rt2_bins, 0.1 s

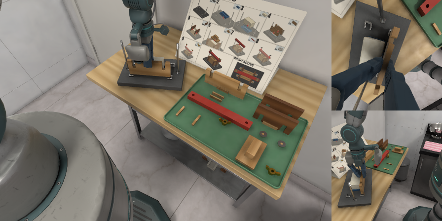R 562 53 903, -2 0 -100, -96 -28 2, 11. Camera 47 -293 1412, 53 29 -80, 43 -90 -5

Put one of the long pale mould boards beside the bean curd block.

0 128 128 127 128 128 128 255
